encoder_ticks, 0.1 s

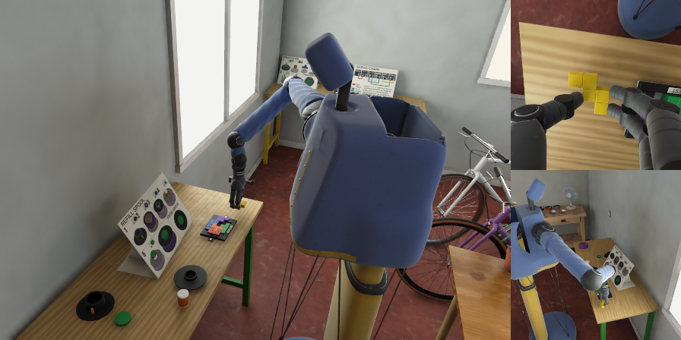R joints 66 83 -102 125 -61 -23 47, 414 -510 62, 0 0 -100, 18 98 0, 35, tips 0 -30 176, 15 28 178, -15 27 178. Torso joints 887. Base. Camera 271 1143 1230, 3 -86 -50, -100 -6 5
2797,2995,887,3473,1355,1788,2585,35,0,-30,176,15,28,178,-15,27,178,887,0,0,2048

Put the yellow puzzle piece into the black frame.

2799,2998,892,3478,1351,1790,2536,21,0,-18,173,15,19,176,-15,17,175,887,0,0,2048
